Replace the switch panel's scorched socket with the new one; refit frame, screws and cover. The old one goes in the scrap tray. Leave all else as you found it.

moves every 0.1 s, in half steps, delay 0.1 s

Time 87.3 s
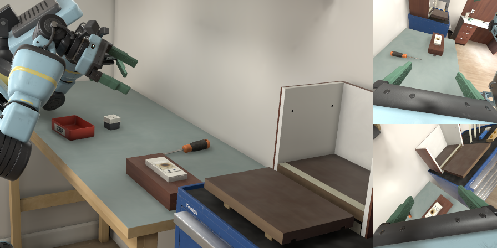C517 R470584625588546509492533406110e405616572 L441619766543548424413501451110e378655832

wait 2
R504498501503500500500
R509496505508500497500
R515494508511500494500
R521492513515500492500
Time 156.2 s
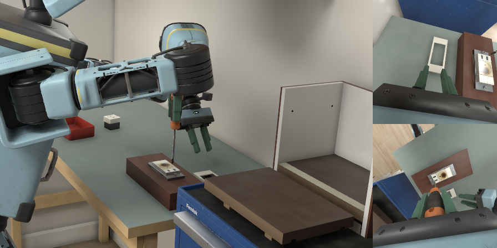C517 R496621663500600499481501598033e503568586 L520656697531577444412500452030e433617758

R491500516501604498500e495486514
R492500515501604498500e494484516
R491498516500604500500e493480518
R490500518500604500500
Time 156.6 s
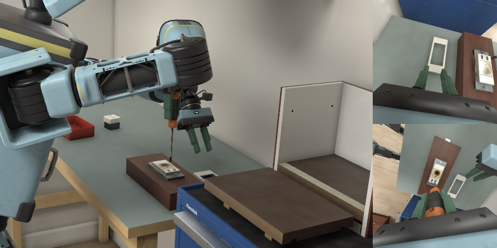C517 R494620666501600499555500583033e502565589 L520656697531577444412500452030e433617758

R491502516500604500500
R491498516501604498500
R491500516500606500500
R491500516500604500500e489478519
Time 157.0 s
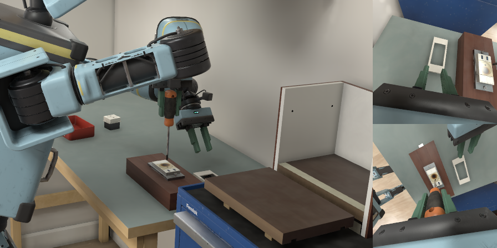C517 R493621670500600499598500520033e500561593 L520656697531577444412500452030e433617758

R491500516500604500500e487474518
R492498515501604498500
R491502516500604500500
R491498516500604500500
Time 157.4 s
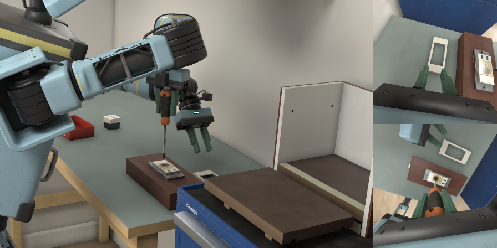C517 R491621673500600499589500454033e498557597 L520656697531577444412500452030e433617758

R491500516500604500500
R491500516498604499500e483474520
R491500516500604500500e481470518
R491498516500604500500e480472520
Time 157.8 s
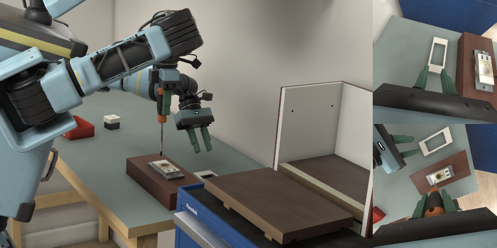C517 R489621676499600499530499405033e495552601 L520656697531577444412500452030e433617758

R492500515500602500500e477474520
R492500515500598500500
R494504513500586500500
R495502512500566500500
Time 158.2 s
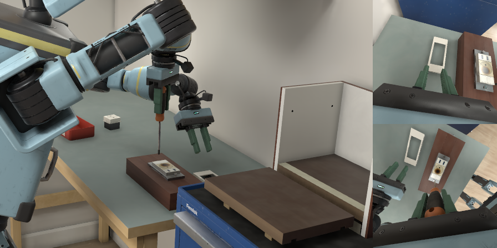C517 R487621680499600500449500414033e491546605 L520657696531577444412500452030e432617758

R496514505500538500500
R499522502500516500500
R500516500
hold
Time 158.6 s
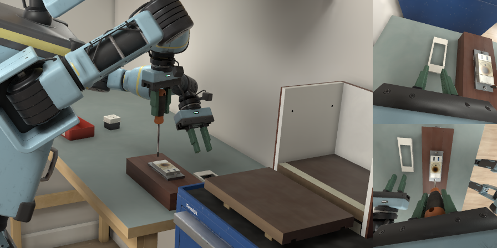C517 R486624681499600500429499430033e489545608 L520656697531577444412500452030e432617758

R500500500500500500500
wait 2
R497508500
R495514503
R497518503
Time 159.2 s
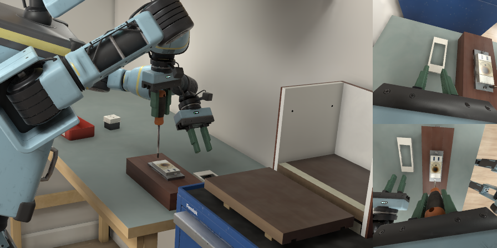C517 R486625681499600500429500430033e489546608 L520656697531577444412500452030e432617758

R499516502500496500500
R499510502500468500500
R500504500500436500500
R502504501500408500500
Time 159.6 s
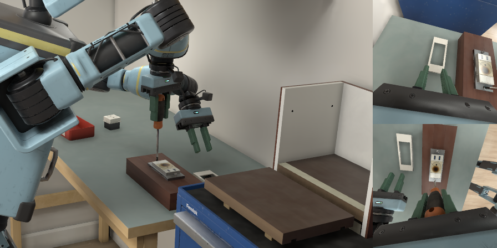C517 R486628682499600500432500427033e490547609 L520656697531577444412500452030e432617758

R500504503500390500500
R500504503500382500500
R500504503502380501500
R500504503500378503500
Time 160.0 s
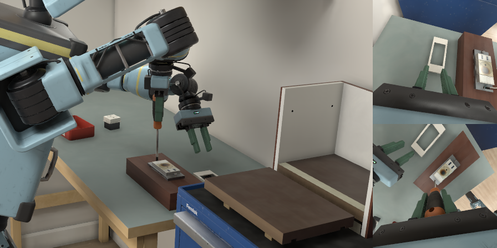C517 R486628682500600499507499400033e493553608 L520656697531577444412500452030e432617758

R500502503500378503500e510526501
R497502503502380501500
R496502502502380501500
R496502502502380501500
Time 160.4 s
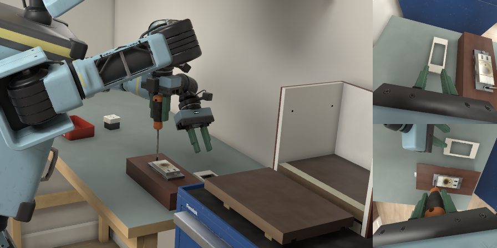C517 R486628683500600499583499444033e495559608 L520656697531577444412500452030e432617758

R497502500502380501500
R497502500502380501500
R497502500500380503500e507518495
R498502499500380503500
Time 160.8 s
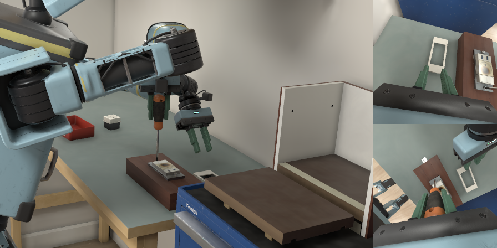C517 R485628683501600499596499529033e497564608 L520656696531577444412500452030e432617758

R497502497502380501500
R497502497502380501500
R498502499500380503500
R501502498500380503500e505514497
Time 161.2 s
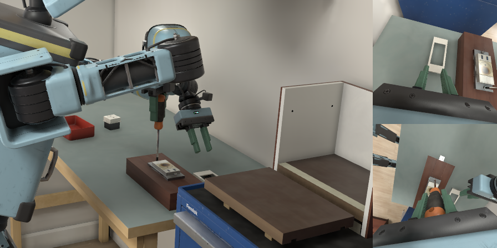C517 R485628682502600500536500593033e498568607 L520656696531577444412500452030e432617758

R500502497500380503500
R500502497500382500500
R501502498500386500500
R501502498499400502500
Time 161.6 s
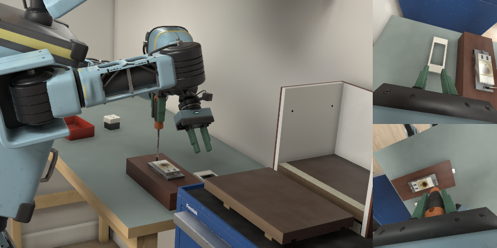C517 R485628682501600500450500587033e499571606 L520656697531577444412500452030e433617758

R501502498500418503500
R500502500500450503500
R500502500500482500500
R500502500500496500500
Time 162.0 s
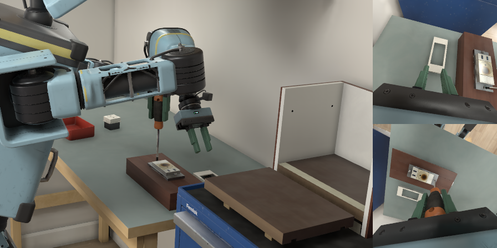C517 R485628682500600501411500546033e500573606 L520656697531577444412500452030e433617758

R500502500
hold
R500502500500504500500
R500496500500530500500e497490500
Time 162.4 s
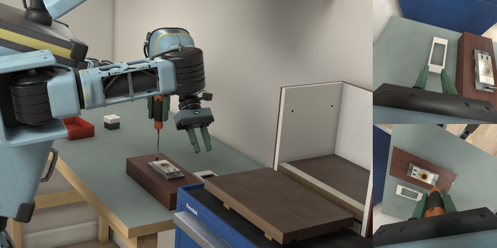C517 R485628682500600500409500542033e500573606 L520656697531577444412500452030e433617758

R499492502500562500500
R499492502500588500500
R497498500502604501500
R499498502502614501500e496480502
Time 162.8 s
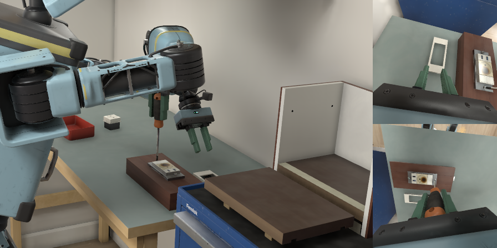C517 R485627682501600500434500575033e499571606 L520656697531577444412500452030e433617758

R500498503500618500500
R500498503500620500500
R500498503500620500500
R500500503500618500500
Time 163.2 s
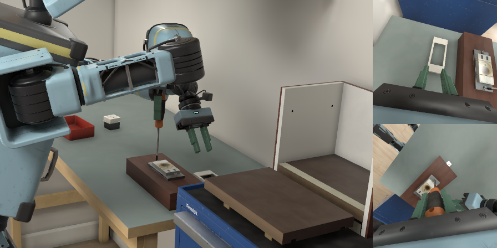C517 R485626683500600500515500599033e498568607 L520656697531577444412500452030e433617758

R500500503500618500500e493480505
R502500501500620500500
R502498501500620500500
R503498500500620500500
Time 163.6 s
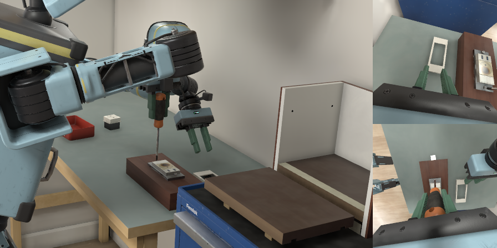C517 R485626683500600500586500550033e497564607 L520656697531577444412500452030e433617758

R503500500500618500500e492476503
R503500500500618500500
R503498500500620500500
R503498500498620499500
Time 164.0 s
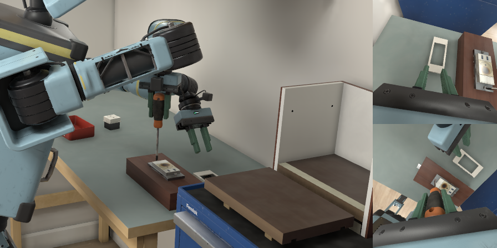C517 R486627683500600500593500464033e496560608 L520656697531577444412500452030e433617758

R503500497498620499500
R500500497500620500500e487470499
R500500497500620500500
R500500497500620500500
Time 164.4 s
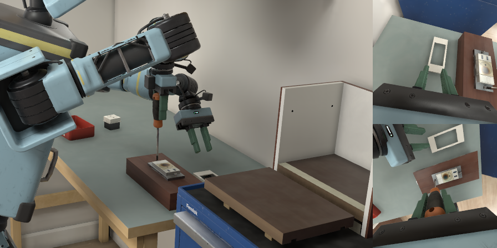C517 R486627682500600499540499409033e493554608 L520656697531577444412500452030e432617758

R500502497500618500500
R500504497500604500500
R500510497500584500500e483476507
R500512500500528500500
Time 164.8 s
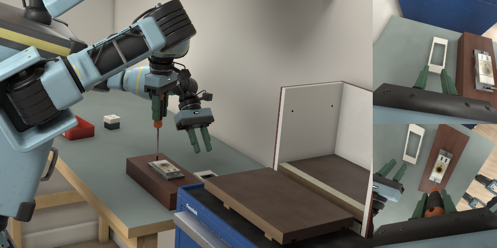C517 R486627682499600500448500415033e490548608 L520656696531577444412500452030e432617758

R502506501500464500500
R500506503500416500500
R500506503500390500500
R500506503500380500500
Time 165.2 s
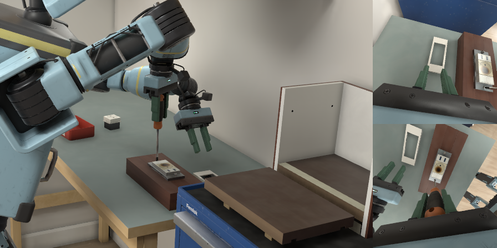C517 R486628682499600500451500413033e491549609 L520656696531577444412500452030e433617758

R500506503502378501500
R500506503502378501500
R499506502502378501500
R499504502502376501500e510522498
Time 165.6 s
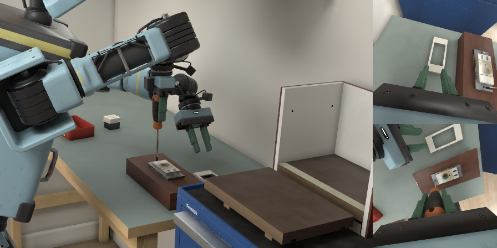C517 R486628682500600499545499411033e494556608 L520656696531577444412500452030e433617758

R497504503502376501500
R497504503500378500500
R497504500502378501500
R498504499500378503500
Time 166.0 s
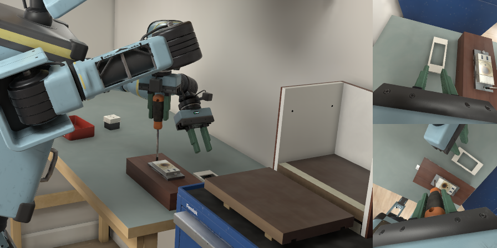C517 R485628683501600499598499480033e496560608 L520656696531577444412500452030e433617758

R498504499500378503500
R498504499500378503500e507520495
R497504497502376501500
R497504497502376501500
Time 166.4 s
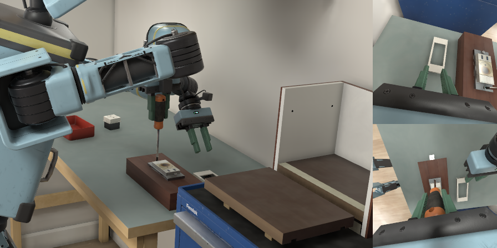C517 R485628683501600499577500564033e497565607 L520656697531577444412500452030e433617758

R498504499499378502500
R500504497499380502500
R500504497499378502500
R501504498500380503500e505514494
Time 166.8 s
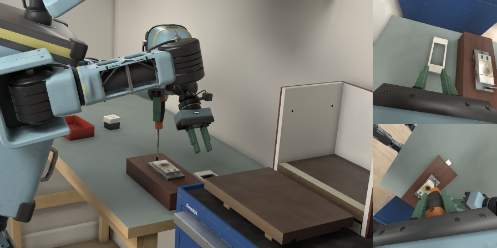C517 R485628682501600500509500600033e499569607 L520656696531577444412500452030e433617758

R503504497500382503500
R501504498499394502500
R501504498500410500500
R501504498499442502500
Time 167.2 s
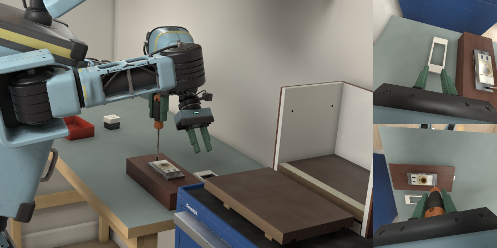C517 R485628682501600501424500565033e500572606 L520656696531577444412500452030e433617758

R501504498499476502500
hold
R500504500500498500500
hold
